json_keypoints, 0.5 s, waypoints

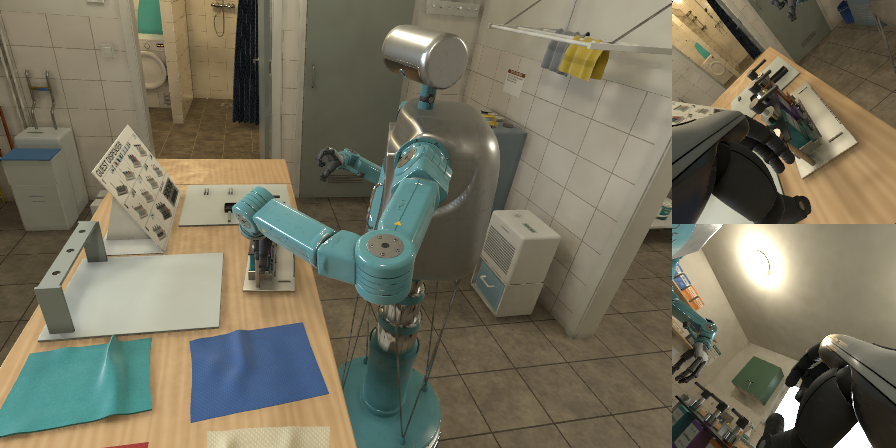R 332 -189 204, 40 84 -37, 16 33 93, 22, tips 17 21 106, 17 73 108, 6 44 74. L 379 298 167, -1 -1 -100, -35 94 -1, 38, tips 15 -20 124, 24 -73 125, 6 -73 125. Base. Camera 143 1080 740, 8 -87 -49, -99 -14 8
{"right": {"points": [283.4, -289.6, 248.5, 328.5, -196.4, 184.4, 335.4, -182.3, 223.5], "thumb": [16.9, 20.9, 106.2], "index": [16.7, 72.5, 108.0], "middle": [6.3, 43.7, 74.1]}, "left": {"points": [380.1, 299.0, 286.7, 369.2, 324.9, 166.5, 389.5, 270.9, 166.9], "thumb": [14.8, -20.3, 124.3], "index": [23.5, -73.0, 125.4], "middle": [6.0, -72.9, 125.2]}, "base": [0.0, 0.0, 0.000]}

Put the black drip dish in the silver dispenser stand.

{"right": {"points": [283.8, -289.4, 248.7, 328.9, -196.2, 184.4, 335.8, -182.1, 223.7], "thumb": [16.8, 20.9, 106.2], "index": [16.7, 72.5, 107.9], "middle": [6.3, 43.7, 74.2]}, "left": {"points": [372.0, 313.6, 242.7, 361.0, 340.1, 122.6, 381.5, 285.8, 122.8], "thumb": [14.9, -20.3, 124.3], "index": [23.2, -72.8, 125.4], "middle": [6.0, -72.8, 125.1]}}
